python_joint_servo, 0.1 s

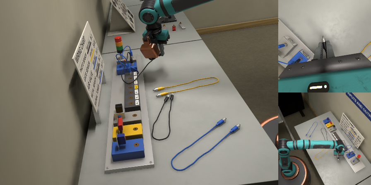R joints 40 8 98 -17 76 -77, 532 -470 95, -20 -20 -96, -67 74 -1, 13. Camera 1005 703 627, -24 -83 -50, -93 35 -14
arm.servo_j([0.691, 0.137, 1.718, -0.293, 1.321, -1.351])
arm.gripper.move(0.013)

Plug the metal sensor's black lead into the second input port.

arm.servo_j([0.715, 0.097, 1.704, -0.077, 1.299, -1.428])
arm.gripper.move(0.000)
